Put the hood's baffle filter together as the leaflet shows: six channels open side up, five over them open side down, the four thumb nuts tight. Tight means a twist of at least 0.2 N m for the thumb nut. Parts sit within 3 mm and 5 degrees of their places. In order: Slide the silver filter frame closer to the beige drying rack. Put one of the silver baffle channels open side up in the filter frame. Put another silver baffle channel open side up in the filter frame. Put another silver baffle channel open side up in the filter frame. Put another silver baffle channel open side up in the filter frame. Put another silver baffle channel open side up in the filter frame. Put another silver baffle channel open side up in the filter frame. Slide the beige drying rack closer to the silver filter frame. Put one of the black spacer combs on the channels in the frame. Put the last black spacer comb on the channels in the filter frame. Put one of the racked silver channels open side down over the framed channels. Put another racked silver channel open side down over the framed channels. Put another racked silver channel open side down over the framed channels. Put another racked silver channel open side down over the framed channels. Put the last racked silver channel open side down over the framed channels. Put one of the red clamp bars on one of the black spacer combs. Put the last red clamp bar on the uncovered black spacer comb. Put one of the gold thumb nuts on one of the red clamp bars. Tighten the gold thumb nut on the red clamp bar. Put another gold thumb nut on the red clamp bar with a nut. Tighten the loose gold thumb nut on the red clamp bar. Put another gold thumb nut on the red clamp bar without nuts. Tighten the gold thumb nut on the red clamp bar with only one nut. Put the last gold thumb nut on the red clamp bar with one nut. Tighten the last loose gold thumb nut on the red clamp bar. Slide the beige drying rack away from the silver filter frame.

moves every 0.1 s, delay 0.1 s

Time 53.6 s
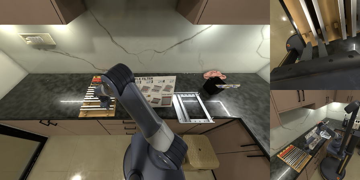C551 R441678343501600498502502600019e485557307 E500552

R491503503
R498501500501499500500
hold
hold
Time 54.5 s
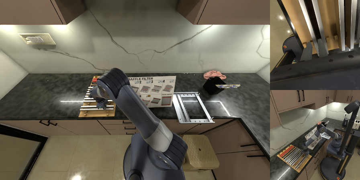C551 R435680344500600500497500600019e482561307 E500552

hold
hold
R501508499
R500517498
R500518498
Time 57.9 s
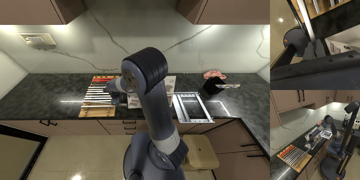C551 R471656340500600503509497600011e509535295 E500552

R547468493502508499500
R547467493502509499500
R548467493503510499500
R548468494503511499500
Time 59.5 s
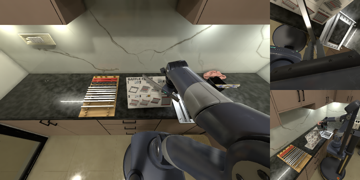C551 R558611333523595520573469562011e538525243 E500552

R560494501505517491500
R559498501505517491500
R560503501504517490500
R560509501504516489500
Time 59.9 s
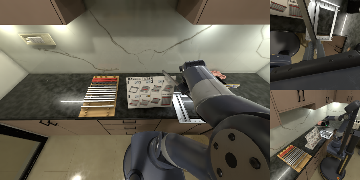C551 R580609333537591520581458542011e535524248 E500552

R558515500504515489500
R554520498503514489500
R551528499502512488500
R547533500502510489500
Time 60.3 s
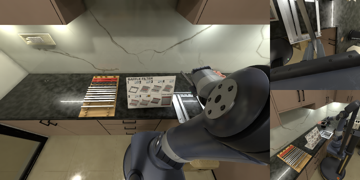C551 R608616332556582512580443517011e540523263 E500552

R543539501502509490500
R539543502501507491500
R535543502501505491500
R533543502501504492500
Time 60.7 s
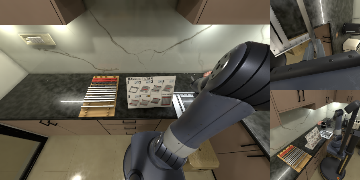C551 R627632332568573505573432506011e554527283 E500552

R531544502501503493500
R530545502500502493500
R530547502500501494500
R530547503501501494500
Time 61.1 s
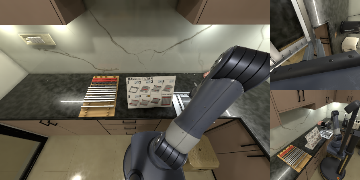C551 R640651333576565502565424502011e571538301 E500552

R529546502501501494500
R527542501501500495500
R520532500501500497500
R512520500500500498500
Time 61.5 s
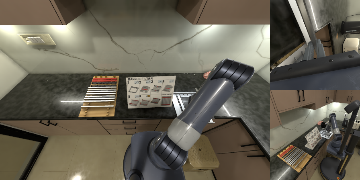C551 R653671333581559501559419501011e587556313 E500552

R505510501
hold
hold
hold
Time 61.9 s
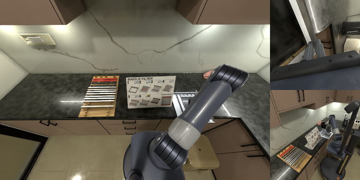C551 R656677333582558501558418501011e591562315 E500552

R500499499501500499500
R500501499
R499506500
R499513500
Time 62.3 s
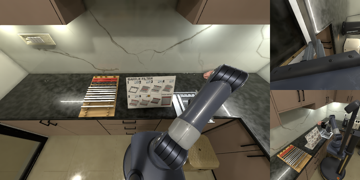C551 R656677333582557501557418501011e591562315 E500552

R498520500
R498524500500500501500
R498521501
R499516501
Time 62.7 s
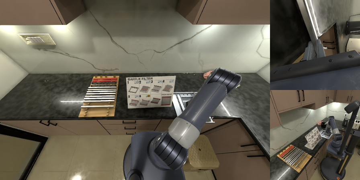C551 R656686334581558501558419501011e594569319 E500552

R499509500
hold
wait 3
R500500498
R500500497500500500514
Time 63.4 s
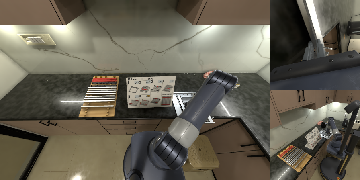C551 R655690334581558501558419501011e595573320 E500552

R500500497500500500510
hold
hold
R499500499500500501500
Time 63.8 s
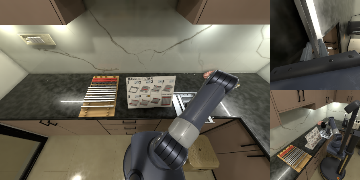C551 R656690333581558501558419501021e596573320 E500552

R501502499500500507500
R502503499500500513500
R500502500500500511500
R496500500500500507500
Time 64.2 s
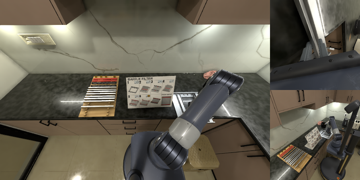C551 R656691333575566501566425501021e596570317 E500552

R492498500
R492494499
R494487499
R498482499
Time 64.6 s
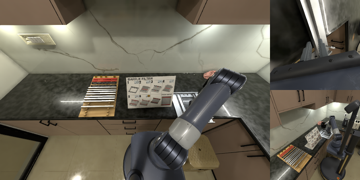C551 R653689333571571501571429501021e595567316 E500552

R504486499
R509495499
R507499500
hold
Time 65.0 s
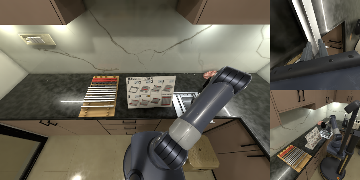C551 R655685333571571501571429501021e594563314 E500552

R500499500
hold
R500501499
R500505499
R500508500
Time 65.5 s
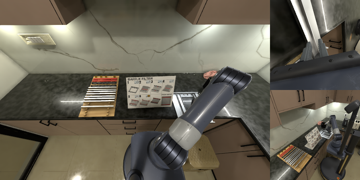C551 R656686333571571501571429501021e594564314 E500552

R500506500
R499501500
R497494498500501501500
R494487497499502502500
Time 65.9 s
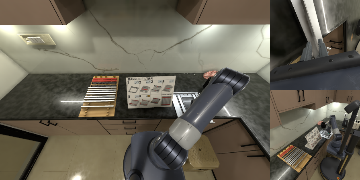C551 R656688333571571501571429501021e595566315 E500552

R491480496497502503500
R489475495496503503500
R491479495
R494487497499501502500
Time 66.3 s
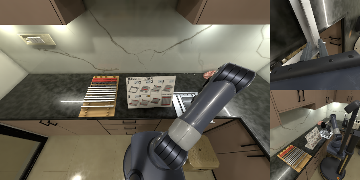C551 R652678331568573496573432501021e590558312 E500552

R497494498
hold
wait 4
R499500499
hold
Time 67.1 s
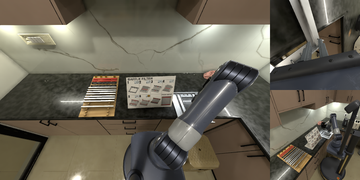C551 R651676331567574495574433501021e588555310 E500552

hold
hold
R489498501500497502503
R475496503500494504500
R460493504500490506495
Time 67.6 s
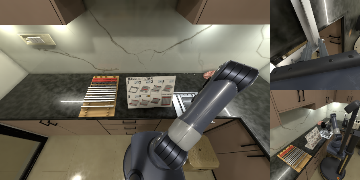C551 R649676331566575496575434503024e587554310 E500552

R449493503500487507500
R443494503500486508500
R443495504499487507500
R444496505499487506500
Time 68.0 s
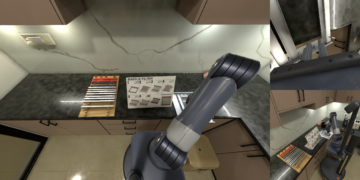C551 R628674333558581507580442517019e577546308 E500552

R443496505499487506500
R442497504499488506500
R443499504499488505500
R445500504498488504500
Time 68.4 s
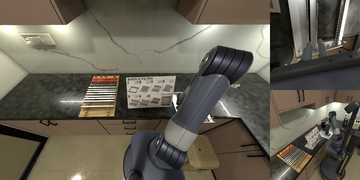C551 R603672335549586516579449533019e565540307 E500552

R446499504498488504500
R445499504499488504500
R444499503499488503500
R443499504499488503500
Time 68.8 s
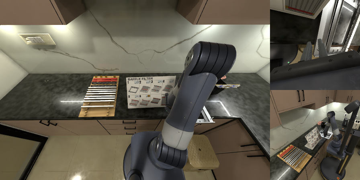C551 R579671337541589522574454548019e551537308 E500552

R444499506499488503500
R444499506499488502500
R443500505499487502500
R443500505499487502500
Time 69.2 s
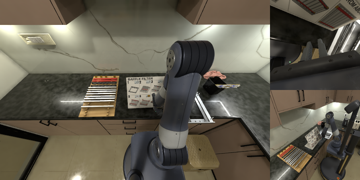C551 R555671339534590527566457562019e536535307 E500552

R444499506499487502500
R445498506499486502500
R446498505498486502500
R446498505498486502500
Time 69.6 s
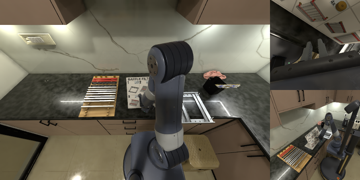C551 R530670341526591532552459575019e523535303 E500552

R444499506497486502500
R443500505496487503500
R442501505495488504500
R442502505495488503500
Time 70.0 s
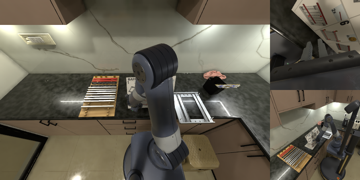C551 R509670343519593532539463584019e513536300 E500552

R442503505494488503500
R444504504493489503500
R445506504492490504500
R446508504491490503500
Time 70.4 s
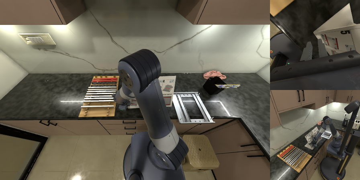C551 R481671345509596526523473593019e503540300 E500552

R447509506491490503500
R447509506491491503500
R447508507491492502500
R449508508492492502500
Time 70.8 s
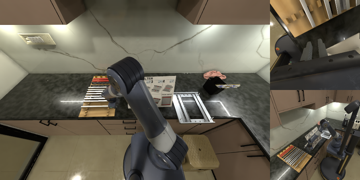C551 R457675347503599513509486599019e493549305 E500552

R454508508492492502500
R465506506493494501500
R478504504496497501500
R491501501
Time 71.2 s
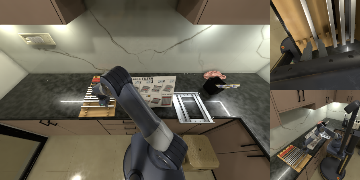C551 R437679350501600501498499600019e484561310 E500552

hold
hold
hold
hold
hold
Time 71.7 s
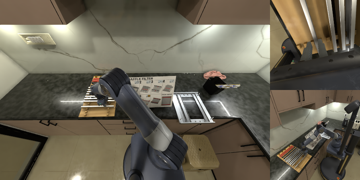C551 R435679351500600500498500600019e482563310 E500552

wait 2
R502509500
R503518500
R503519500500499500500
R502514500
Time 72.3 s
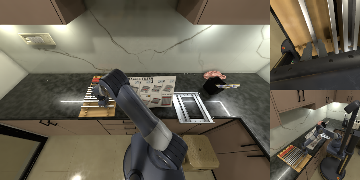C551 R435684351500600500498500600019e481565311 E500552

R501507500
hold
hold
R501499499500500500481
hold
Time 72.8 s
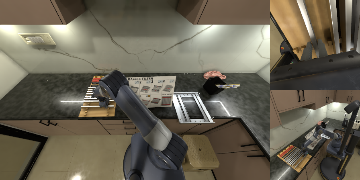C551 R435687351500600500497500600019e480568312 E500552

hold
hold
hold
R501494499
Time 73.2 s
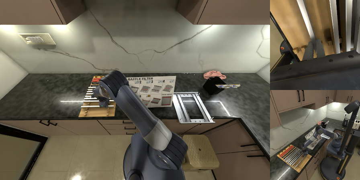C551 R435687351500600500497500600011e480568312 E500552

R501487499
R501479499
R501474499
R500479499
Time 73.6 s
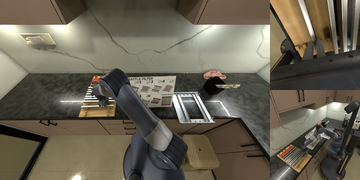C551 R435681351500600500497500600012e482565311 E500552

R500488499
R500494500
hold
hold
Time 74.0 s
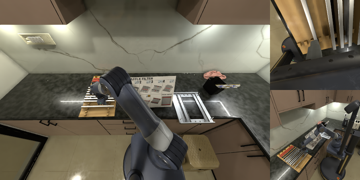C551 R435676351500600500497500600000e483561309 E500552

hold
R501506499500500500519
R502512499
R501509499
hold
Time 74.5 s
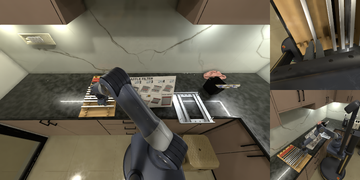C551 R435679350500600500497500600012e483563310 E500552

hold
hold
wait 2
R502508500
R502517501
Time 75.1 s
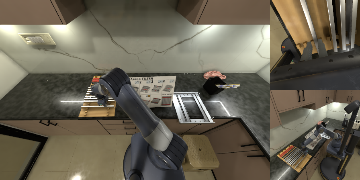C551 R435680351500600500497500600019e482563310 E500552

R501519501
R500515500
R501508499
hold
